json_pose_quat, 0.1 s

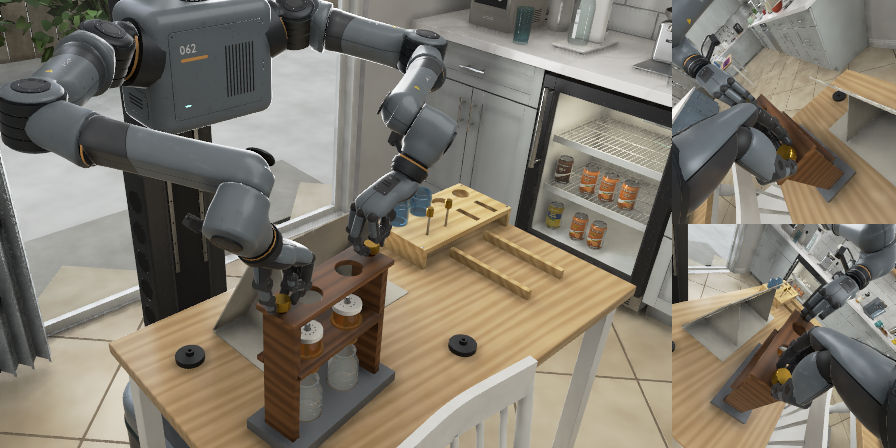R 586 -198 306, -1 0 -100, -19 98 0, 22, tips 16 27 124, 25 65 124, 6 66 125, -13 41 61. L 554 26 305, 0 0 -100, 11 99 0, 21, tips 17 -27 124, 25 -63 124, 6 -64 124, -14 -43 56. Base. Camera 1259 -703 937, -64 58 -51, 66 75 3
{"right": {"position": [0.586, -0.198, 0.306], "rotation": [0.005, 0.095, -0.995, 0.001], "gripper": 0.022, "thumb": [0.016, 0.027, 0.124], "index": [0.025, 0.065, 0.124], "middle": [0.006, 0.066, 0.125], "ring": [-0.013, 0.041, 0.061]}, "left": {"position": [0.554, 0.026, 0.305], "rotation": [0.001, 0.054, 0.999, -0.001], "gripper": 0.021, "thumb": [0.017, -0.027, 0.124], "index": [0.025, -0.063, 0.124], "middle": [0.006, -0.064, 0.124], "ring": [-0.014, -0.043, 0.056]}, "base": [0.000, 0.000, 0.000]}

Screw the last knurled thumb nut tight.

{"right": {"position": [0.587, -0.198, 0.307], "rotation": [0.001, -0.014, -1.000, -0.001], "gripper": 0.007, "thumb": [0.018, 0.043, 0.119], "index": [0.024, 0.058, 0.122], "middle": [0.006, 0.057, 0.122], "ring": [-0.013, 0.042, 0.058]}, "left": {"gripper": 0.006, "thumb": [0.019, -0.052, 0.116], "index": [0.024, -0.050, 0.120], "middle": [0.006, -0.051, 0.119], "ring": [-0.013, -0.043, 0.056]}}
